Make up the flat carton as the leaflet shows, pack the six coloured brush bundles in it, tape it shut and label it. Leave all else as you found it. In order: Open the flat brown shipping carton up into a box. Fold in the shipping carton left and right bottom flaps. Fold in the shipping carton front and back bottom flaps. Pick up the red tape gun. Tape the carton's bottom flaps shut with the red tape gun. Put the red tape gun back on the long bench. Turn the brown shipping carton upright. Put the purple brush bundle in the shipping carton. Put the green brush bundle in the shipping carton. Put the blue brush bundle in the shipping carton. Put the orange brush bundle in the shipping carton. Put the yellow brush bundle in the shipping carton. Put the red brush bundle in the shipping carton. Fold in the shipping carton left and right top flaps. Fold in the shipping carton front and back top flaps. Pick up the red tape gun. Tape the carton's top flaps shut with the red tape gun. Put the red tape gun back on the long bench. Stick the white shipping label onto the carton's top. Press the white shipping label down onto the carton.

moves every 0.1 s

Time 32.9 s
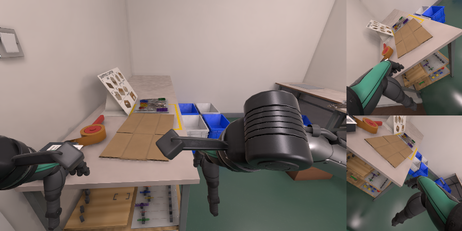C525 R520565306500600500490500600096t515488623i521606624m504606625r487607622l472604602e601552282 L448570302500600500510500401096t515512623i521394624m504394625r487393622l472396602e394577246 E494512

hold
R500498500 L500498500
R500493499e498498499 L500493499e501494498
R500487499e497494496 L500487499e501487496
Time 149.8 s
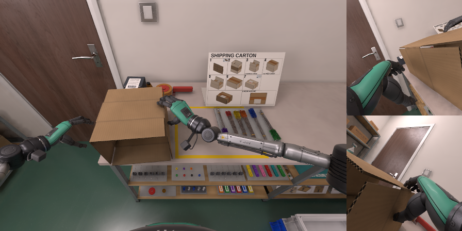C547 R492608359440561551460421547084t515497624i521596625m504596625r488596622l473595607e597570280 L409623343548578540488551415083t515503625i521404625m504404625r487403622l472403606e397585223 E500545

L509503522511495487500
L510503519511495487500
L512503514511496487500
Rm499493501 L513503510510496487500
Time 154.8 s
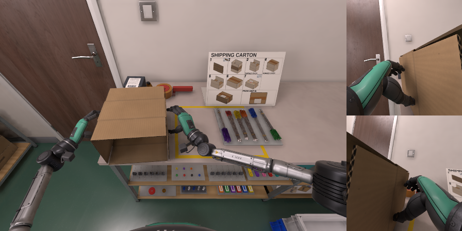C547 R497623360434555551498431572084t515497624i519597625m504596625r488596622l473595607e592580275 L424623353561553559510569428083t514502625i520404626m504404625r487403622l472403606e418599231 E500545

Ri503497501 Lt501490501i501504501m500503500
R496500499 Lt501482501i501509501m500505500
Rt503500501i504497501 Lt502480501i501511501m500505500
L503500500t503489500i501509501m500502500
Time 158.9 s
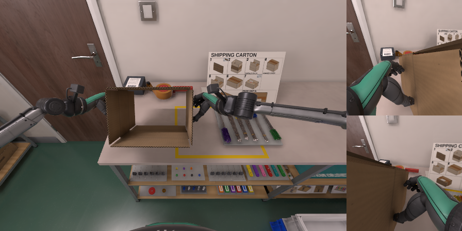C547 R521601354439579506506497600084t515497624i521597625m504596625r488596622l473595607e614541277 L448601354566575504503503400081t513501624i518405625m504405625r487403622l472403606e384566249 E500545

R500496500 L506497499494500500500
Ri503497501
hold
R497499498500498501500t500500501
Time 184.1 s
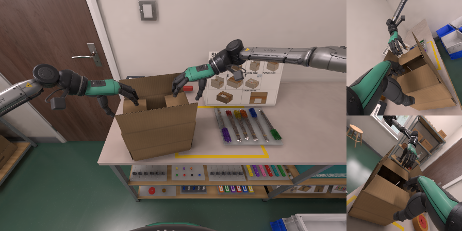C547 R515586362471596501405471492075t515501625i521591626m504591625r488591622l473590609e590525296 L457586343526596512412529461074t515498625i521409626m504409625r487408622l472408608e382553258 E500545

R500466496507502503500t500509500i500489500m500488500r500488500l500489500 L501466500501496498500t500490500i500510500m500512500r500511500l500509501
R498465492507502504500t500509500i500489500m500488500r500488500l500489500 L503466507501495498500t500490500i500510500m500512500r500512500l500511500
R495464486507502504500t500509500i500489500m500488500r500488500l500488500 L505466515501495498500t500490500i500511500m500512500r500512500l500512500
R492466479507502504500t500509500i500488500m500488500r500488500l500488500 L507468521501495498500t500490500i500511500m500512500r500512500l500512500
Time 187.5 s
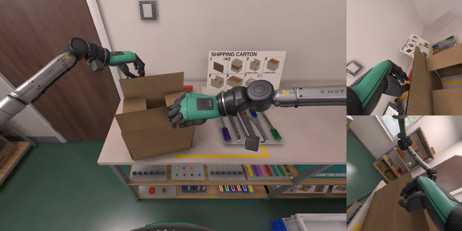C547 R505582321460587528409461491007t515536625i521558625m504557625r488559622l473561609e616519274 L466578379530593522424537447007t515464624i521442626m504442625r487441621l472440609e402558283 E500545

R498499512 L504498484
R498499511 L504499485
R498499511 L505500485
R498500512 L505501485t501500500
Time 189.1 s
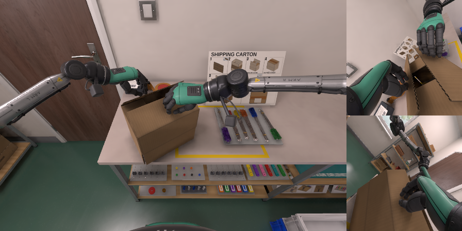C547 R501586339459587529409460491007t515536625i521558625m504557625r488556620l472561610e607526285 L471583360531593522424538447003t514460623i521442625m504442625r487441621l472440609e390559270 E500545

Rr499506503 L501504499t505508502i500503499
R499502502 Lt506508503
R498504506498500498500r499506503 L503505496t506509503
R496505510495500497500r499507503 L506507492t507509503i500500501
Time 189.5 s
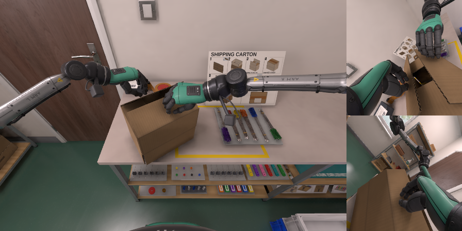C547 R501587340461588527408462491007t515536625i521558625m504557625r488557621l472560610e606525286 L472583359530593522424538447004t513463624i521444624m504442625r487441621l472440609e390559270 E500545

R495505511494500496500 L507509491t507509502i500498501
R495505510494500496500r498507503 L506510492499500500500t508507502
R496506508494500496500 L505511493t509505501
R496506507494500496500m500501501 L505512493t510504501
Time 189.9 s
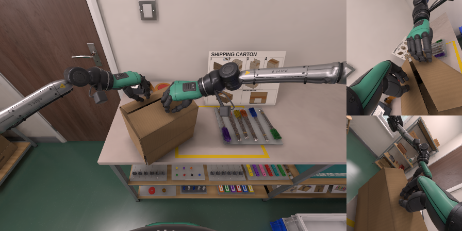C547 R499588343465592520406466494006t515536624i521558625m504557625r487560623l472560610e601523290 L474586356530593522424537447009t514466625i521442625m504442625r487441621l472440609e390560268 E500545

R496507507494500496500r499505501 L504513495
R496508507494500496500r500504501 L503514496
R496510506494500496500 L502514497t505503501
R496510505494500496500t499498500r501497499 L502513498t503502501
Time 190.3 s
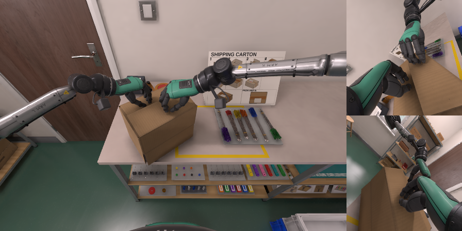C547 R498590345470595513405470497004t515538624i521558625m504558626r487564624l472560610e596521293 L475590354530593522424537447008t520466625i521442625m504442625r487441621l472440609e389561267 E500545

R497509503r501495498 L501509499t501502501
R498508501498500499500t500496501
Lt499502500
Rt500496502 Lt499503500
Rt500495502 L499504501t498503500
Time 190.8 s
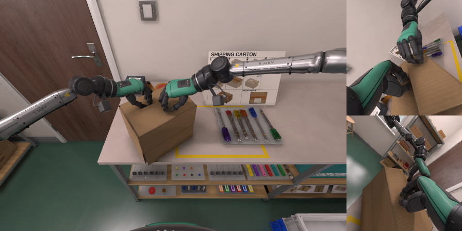C547 R498590345471595511404472498005t515538624i521558625m504558626r487559622l472560610e594520294 L475591354530593522424537447007t518465624i521442625m504442625r487441621l472440609e389561267 E500545

L493502498501501498500
L487501494502503497500t498503501
Rt500493502 L485501492502504496500t498503501
L485501493502505496500t497504501
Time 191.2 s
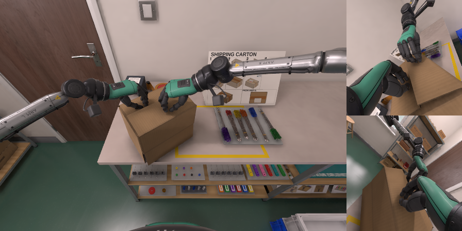C547 R498590345471595511404471498004t515538624i521558625m504558626r487559622l472560610e594520294 L471590351535591523423542451005t516463624i521442625m504442625r487441621l472440609e387561263 E500545

Rt500492502 L486502494502506496500
L488502496502507496500
R500508500t500492502 L489503497502508496500t499506502
L490503498502508496500
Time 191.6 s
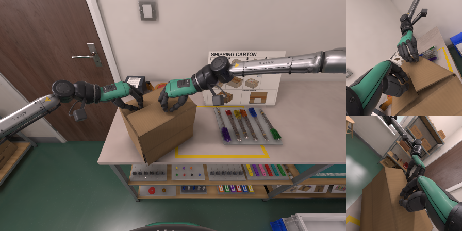C547 R498590345471595511404471497005t515538624i521558625m504558626r487559622l472560610e594520294 L467590348543588522421548461004t515462624i521442625m504442625r487441621l472440609e385562259 E500545

Rt501491502 L493502499t499507502
L497502501500502499500
Rt501490502 Lt499508502
hold
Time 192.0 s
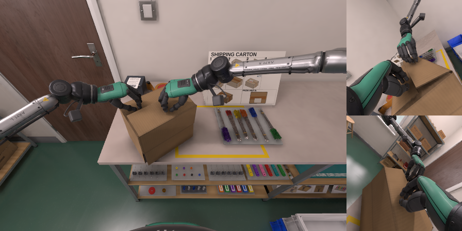C547 R498590345471595511404471497005t515538624i521558625m504558626r487559622l472560610e594520294 L466590348545587521421550464006t515463625i521442625m504442625r487441621l472440609e385563258 E500545

Rt501490502 L499503502500501500500t499510501i500498500m500497500r500498500l500497500
Rt501489503 L499502501501505500500t500517501i500492500m500492500r500493500l500492500
L499500501501510499500t500524500i500487500m500487500r500489500l500490500
L499499501502513498500t500530499i500484500m500484500r500489500l500488501
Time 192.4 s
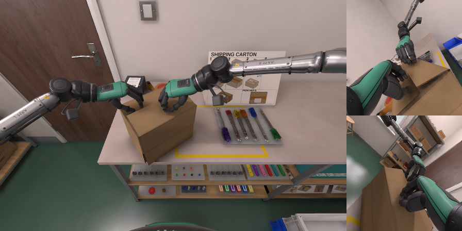C547 R498590345471595511404471497005t515537624i521558625m504558626r487559622l472560610e594520294 L467589348548586518419551472026t515474624i521433625m504432625r487433621l472431609e387564260 E500545

Rt501488502 L499500501502514498500t500527498r500488500l500488500
L499501500502514498500t500523498m500494500
L499502500501514499500
L499503501501514499500t501516499
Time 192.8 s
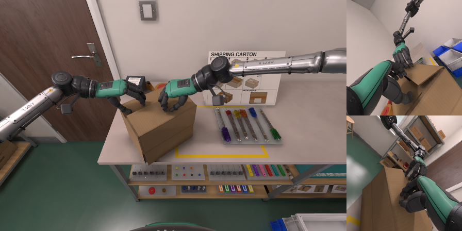C547 R498590345471595511404471497006t515537624i521558625m504558626r487559622l472560610e594520294 L467588347553584510416554490048t515488622i521424625m504424625r487423621l472421609e391566265 E500545

Rt501487503 L500503501501514500500t500512500
L500503500501513500500t499510500
L500503500500514501500t499508501
L500503501500514501500t499506500
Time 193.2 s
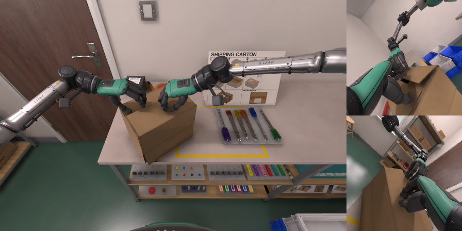C547 R498590345471595511404471497006t515536624i521558625m504558626r487559622l472560610e594520294 L467588346554584501416553507049t516488623i521424625m504424625r487423621l472421609e396567272 E500545

Rt502487503 L500503501500514501500t499504500
L500503501501514500500t498501500
L500503501501514500500t498499500
L501502501501514501500t498499500
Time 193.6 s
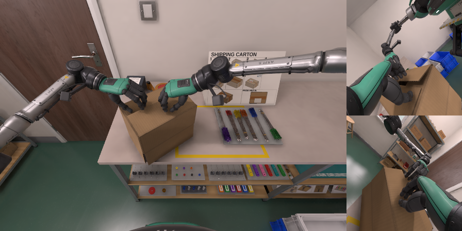C547 R498590345471595511404471497007t515536625i521558625m504558626r487559622l472560610e594520294 L467588345552585492419553524046t517485623i521424625m504424625r487423621l472421609e402566279 E500545

L501502500501514503500t498499500
L501502500502513503500t498499500
Rt500488502 L501502500502513503500t497499501
L501502500502514503500t497499501
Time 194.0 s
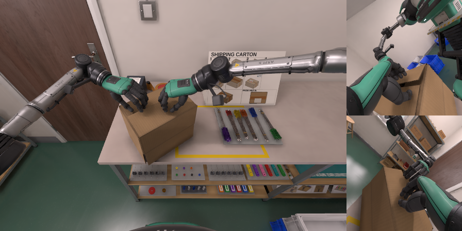C547 R498590345471595511404471497007t516535625i521558625m504558626r487559622l472560610e594520294 L467588344546587485422548541043t515482623i521424625m504424625r487423621l472421609e407563285 E500545

L500502500502513502500
Rt499489502 L500502501501508501500
Lt499501501
Lt499502501
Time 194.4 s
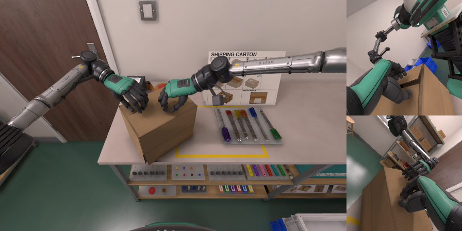C547 R498590345471595511404471497008t516535625i521558625m504558626r487559622l472560610e594520294 L467588343543588482426546549041t515480624i521424625m504424625r487423621l472421609e411561288 E500545

Rt498489502
L501503501500501501500t499503501
L502503501502501503500
Rt498490502 L502503501504501505500
R501508501 L502504500505502507500t500504501
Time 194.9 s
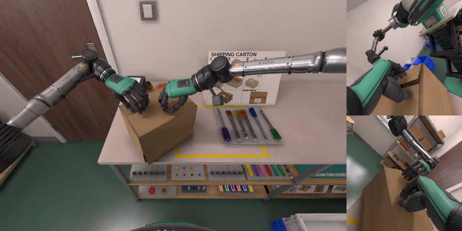C547 R498590345471595511404471497007t516535625i521558625m504558626r487559622l472560610e594520294 L467589343539591484425542551041t515480624i521424625m504424625r487423621l472421609e410561288 E500545

L502504500505502507500
L502503500504502507500
L502504500504502507500t500505500
L502504500505502507500
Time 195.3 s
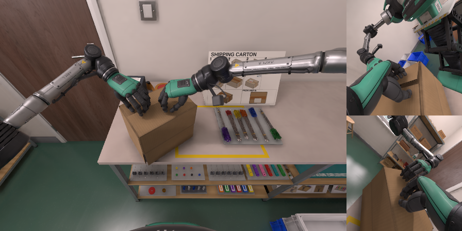C547 R498590345471595511404471497007t516536625i521558625m504558626r487559622l472560610e594520294 L468589343530595488423532555041t515481625i521424625m504424625r487423621l472421609e409559289 E500545

L501504501505502507500t500506500
R501507501t498490501 L501505501505501508500
R501506501 L501505500505501507500
R501504501 L501505500505502507500t500506501
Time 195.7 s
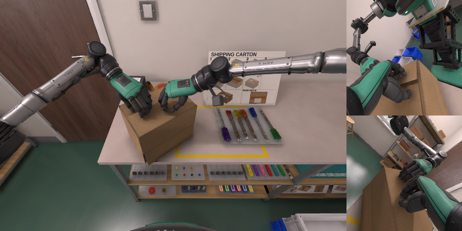C547 R498590345471595510404471497007t515536624i521558625m504558626r487559622l472560610e594520294 L468591342519598496421517559042t515482624i521424625m504424625r487423621l472421609e408558288 E500545

R501501501t498491502 L500505500505502507500
R502499501 L500506499505502507500
R502496501t499496501 L500506499505501507500
R501492501t500499500 L500506499504500506500
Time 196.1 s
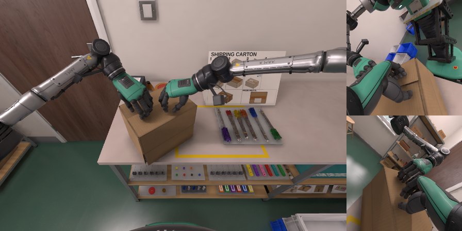C547 R498589345471595510404472498015t513528626i521558625m504558626r487559622l472560610e594520294 L468591342509600503422505562044t515484625i521424625m504424625r487423621l472421609e407557288 E500545

R501488502t501506499 L500506500503500504500
R503484503t502508499 L499506500502500503500t500503500
R504483504 L499505501502500503500
R502489502 L498505501
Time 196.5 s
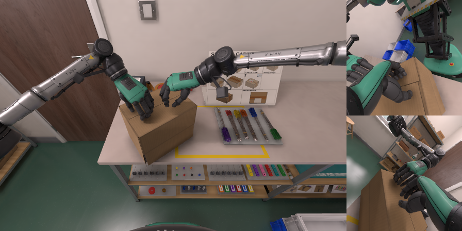C547 R499583346471595510404471497008t515534625i521558625m504558626r487559622l472560610e595517293 L469592341504600506421499562045t515484625i521424625m504424625r487423621l472421609e407556288 E500545

R500496501 L498505501501500501500
Lt500502499
hold
Lt500501500
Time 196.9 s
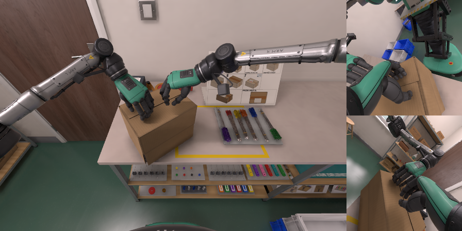C547 R499582346471595510404472497007t515536625i521558625m504558626r487559622l472560610e595516292 L469592342503600507421498562045t515484624i521424625m504424625r487423621l472421609e407556288 E500545

R500500501 Lt500496500i500502500m500501500
R499499502500500501500 Lt501489500i500505500m500502500
R495495506501502503500 Lt501483497i500509499m500504499
R488489513502505507500
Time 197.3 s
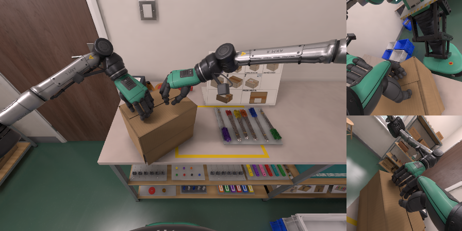C547 R499582347470595511405470498007t515536625i521558625m504558626r487559622l472560610e595517293 L469592342503600507421498562038t515478624i521424625m504426625r487423621l472421609e407556288 E500545

R482480523503509512500e498507503 Lt501492499i500507499m500501500
R478472534503514517500e495509505 Lt500502501i500501500
R479464544504520520500e495510505 Lt500506502m500498501
R484462552503525522500e495514506 Lt500508501i500498500
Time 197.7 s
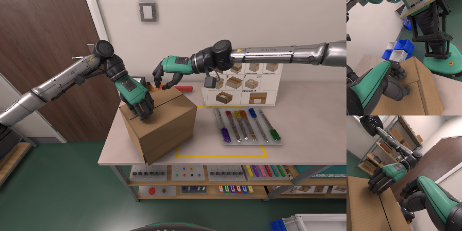C547 R490571360453586522415450514007t515536625i521558625m504558626r487559622l472560610e593521295 L469593342503600507422498562027t515470622i521428625m504427625r487423621l472421609e407557288 E500545

R493461560502530521500 Lt500509501m500498500
R505469564498534519500 Li500497501
R517477563494536517500e494521505 Lt500507501
R528491557488536514500e493521505
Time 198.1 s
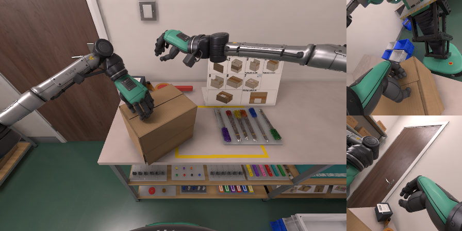C547 R491556386447572544446431548007t515536625i521558625m504558626r487559622l472560610e590526297 L469592342503600507422498562034t515476623i521428625m504425625r487423621l472421609e407556288 E500545

R535508547482534510500e493522504
R535520535478530507500e493522503 Lt500504501
R532531522475525505500e494522503 Lt500504501i500497500
R526535510473519503500e494520502
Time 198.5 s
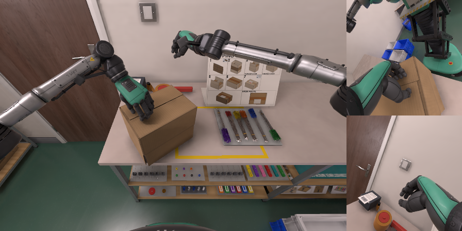C547 R505563401457580541482447583007t515536625i521558625m504558626r487559622l472560610e587535299 L469593342503600507422498562036t515477623i521428625m504425625r487423621l472421609e407557288 E500545

R519535500474514502500e494516501
R513529494477509502500e495511501
R508523491482505502500
R504516492488502501500 Lm500499500
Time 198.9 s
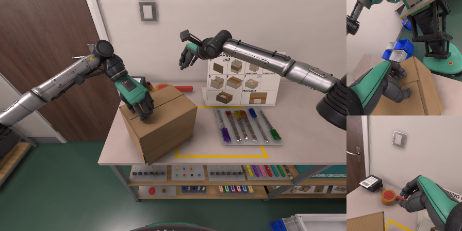C547 R511576398459589519496477597007t515536625i521558625m504558626r487559622l472560610e586540299 L469593342503600507422498562037t515478624i521427624m504425625r487423621l472421609e407557288 E500545

R501506497494501500500 Lt500503501
hold
hold
hold
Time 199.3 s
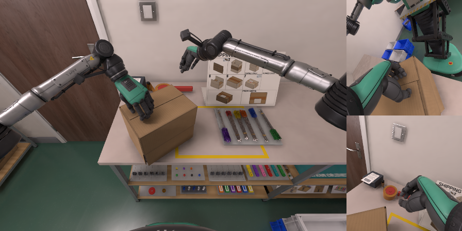C547 R512578397459590515497483598007t515536625i521558625m504558626r487559622l472560610e585540299 L469593342503600507422498562038t515478624i521427624m504424625r487423621l472421609e407557288 E500545

hold
L500504499 B501500500
R500501501 L500504497 B503500500
R500501501 L500504495 B505500501
L500505494 B507501501
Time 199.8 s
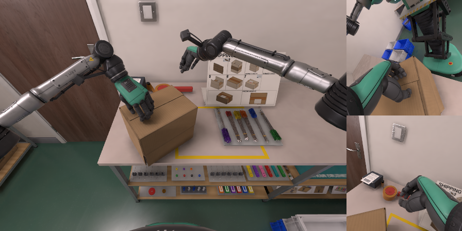C547 R512578397459590515497482598007t515536625i521558625m504558626r487559622l472560610e585540299 L469593340503600507422498562038t515478624i520427624m504424625r487423621l472421609e406557287 E500545

L501505492 B510501502
L501504490 B511501502
L501505489 B512501502
L502505487500501501500 B514501501
